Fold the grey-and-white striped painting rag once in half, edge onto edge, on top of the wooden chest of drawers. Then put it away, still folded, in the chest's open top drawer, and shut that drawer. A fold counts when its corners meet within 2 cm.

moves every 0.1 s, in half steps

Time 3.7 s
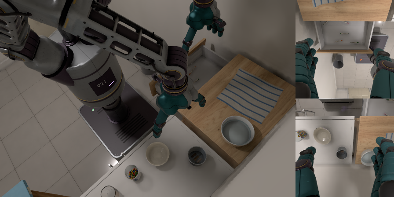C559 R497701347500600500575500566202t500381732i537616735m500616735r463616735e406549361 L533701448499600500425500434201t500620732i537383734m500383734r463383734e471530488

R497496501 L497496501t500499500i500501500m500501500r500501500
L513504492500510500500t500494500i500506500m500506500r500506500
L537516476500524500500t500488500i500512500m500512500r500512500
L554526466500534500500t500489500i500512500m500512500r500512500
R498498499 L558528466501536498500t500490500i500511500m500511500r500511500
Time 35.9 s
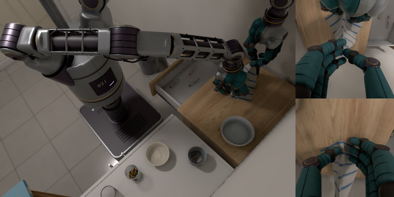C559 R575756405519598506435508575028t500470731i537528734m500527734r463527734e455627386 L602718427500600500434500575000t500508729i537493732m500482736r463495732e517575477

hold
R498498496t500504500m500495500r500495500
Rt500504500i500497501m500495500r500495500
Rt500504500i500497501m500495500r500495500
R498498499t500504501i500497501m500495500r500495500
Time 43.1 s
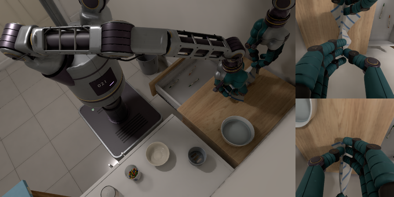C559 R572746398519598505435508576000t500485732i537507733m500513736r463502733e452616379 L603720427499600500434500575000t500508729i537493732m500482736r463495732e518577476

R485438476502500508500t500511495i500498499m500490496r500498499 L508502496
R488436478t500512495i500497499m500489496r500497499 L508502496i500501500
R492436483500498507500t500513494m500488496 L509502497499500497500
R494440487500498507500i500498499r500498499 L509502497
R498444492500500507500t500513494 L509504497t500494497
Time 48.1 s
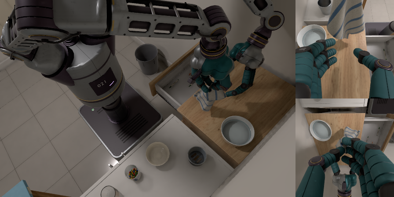C559 R537691376511599506434503575000t500486732i537503732m500514737r463499732e422567356 L560731396449573456435500576059t500545732i537458734m500458734r463458735e528606490

R477484492t500510495i500501500m500488495 L464506481485498516500
R480488494t500509496i500501501m500488496r500501501 L473504487487500513500
R488492497t500505498i500503502m500490497r500503502 L483502493
R494494498 L492498497
hold
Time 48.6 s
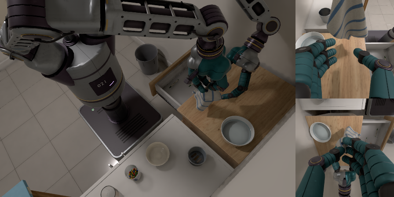C559 R534689375510599506434502575000t500486732i537505734m500514737r463501733e419565355 L554732392442564450434500576059t500545732i537458734m500458734r463458735e529613492

Ri500501500r500501500
hold
hold
hold
hold
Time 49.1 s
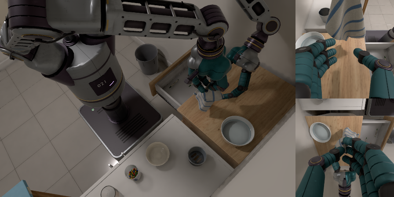C559 R534689375510599506434502575000t500486732i537506733m500514737r463502733e419565355 L554732393442564450434500575059t500545732i537458734m500458734r463458735e529613492

hold
hold
hold
hold
hold
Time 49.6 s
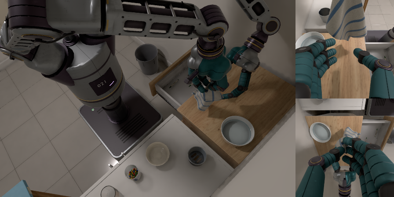C559 R534689375510599506434502575000t500486732i537506733m500514737r463502733e419565355 L554732393442564450434500575059t500545732i537458734m500458734r463458735e529613492

hold
hold
hold
hold
hold
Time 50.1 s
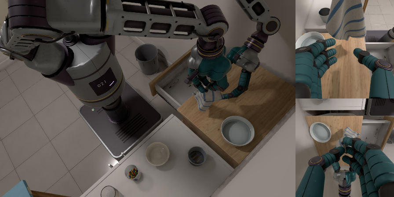C559 R534689375510599506434502575000t500486732i537506733m500514737r463502733e419565355 L554732393442564450434500575059t500545732i537458734m500458734r463458735e529613492

hold
hold
hold
hold
hold
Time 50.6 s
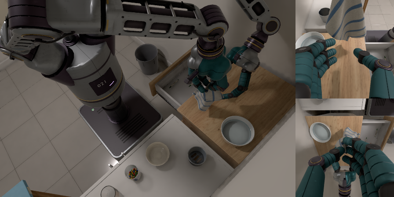C559 R534689375510599506434502575000t500486732i537506733m500514737r463502733e419565355 L554732393442564450434500575059t500545732i537458734m500458734r463458735e529613492

hold
hold
hold
hold
hold
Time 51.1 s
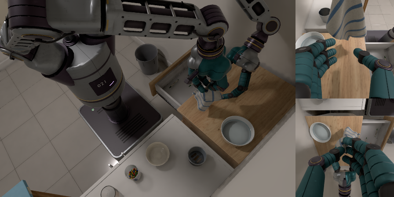C559 R534689375510599506434502575000t500486732i537506733m500514737r463502733e419565355 L554732393442564450434500575059t500545732i537458734m500458734r463458735e529613492

hold
hold
hold
hold
hold
hold
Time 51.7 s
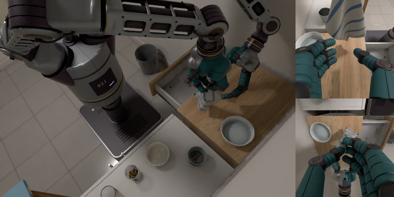C559 R534689375510599506434502575000t500486732i537506733m500514737r463502733e419565355 L554732393442564450434500575059t500545732i537458734m500458734r463458735e529613492

hold
hold
hold
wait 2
R494496498500516500500
R491496496500532500500
